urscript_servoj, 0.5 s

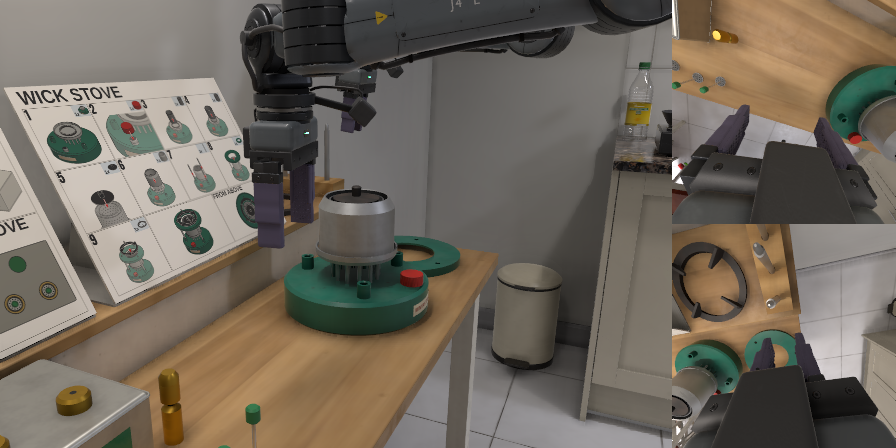R joints 2 -2 9 96 -2 -90 -10, 469 -291 259, 14 1 -99, 7 -100 0, 32. L joints -27 -8 22 114 -50 -85 41, 242 290 212, 0 0 -100, 24 -97 0, 94. Torso joints 745. Base. Camera -135 834 400, 48 -83 -27, -87 -50 0
servoj([0.0338, -0.0280, 0.1530, 1.6696, -0.0433, -1.5652, -0.1797]) # right
rq_move(169) # right
servoj([-0.4638, -0.1312, 0.3852, 1.9948, -0.8706, -1.4898, 0.7124]) # left
rq_move(0) # left
set_torso([0.745])
set_base([0.000, 0.000, 0.0000])

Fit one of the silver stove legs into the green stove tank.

servoj([0.1093, -0.0129, 0.1275, 1.5161, -0.0331, -1.4886, -0.1628]) # right
servoj([-0.4658, -0.1264, 0.3792, 1.9956, -0.8674, -1.4900, 0.7179]) # left
